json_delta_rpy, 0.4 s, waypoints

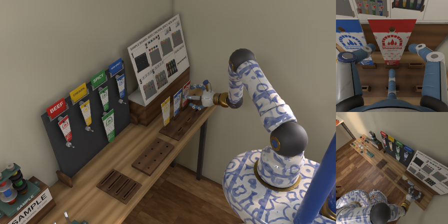R 584 -351 104, 95 -4 -30, -19 -86 -48, 83, tips 0 -50 147, 43 25 147, -43 25 146. Base. Camera 38 791 1088, 39 -65 -65, -86 -51 0

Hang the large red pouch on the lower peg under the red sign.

{"arm": {"position": {"x": 9.2, "y": -1.1, "z": 0.3}, "rotation": {"roll": 0.3, "pitch": 0.3, "yaw": 0.4}, "grip": 0.59, "thumb": {"thumb_x": 0.0, "thumb_y": 0.7, "thumb_z": 0.0}, "index": {"index_x": 0.5, "index_y": 0.7, "index_z": 0.0}, "middle": {"middle_x": -0.3, "middle_y": 0.1, "middle_z": 0.0}}, "base": {"forward": -0.3, "left": -0.1, "turn_left": 0.0}}
